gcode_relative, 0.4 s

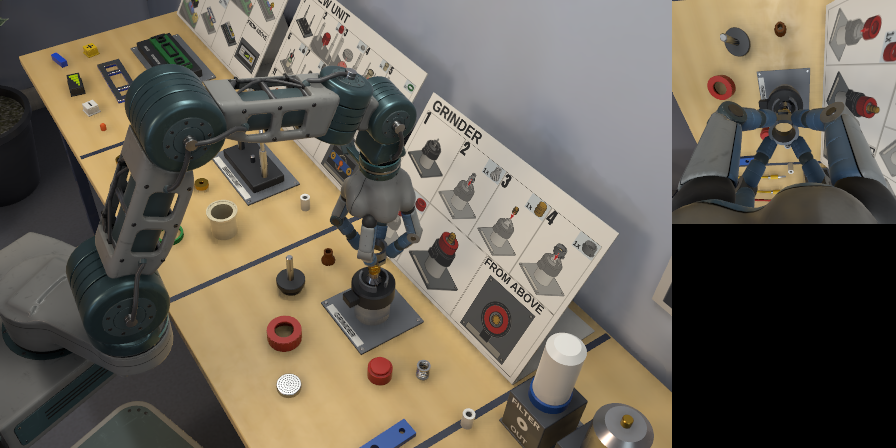R 452 -320 975, -1 0 -100, 38 -92 0, 34, tips 0 -27 156, 26 0 156, 0 27 157, -27 0 156. Base. Camera -221 -796 1845, 54 45 -71, 64 -77 0

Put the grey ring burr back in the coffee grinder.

G91 G1 X2.4 Y0.0 Z-37.6 A0.1 B-0.2 C0.3 S19.4
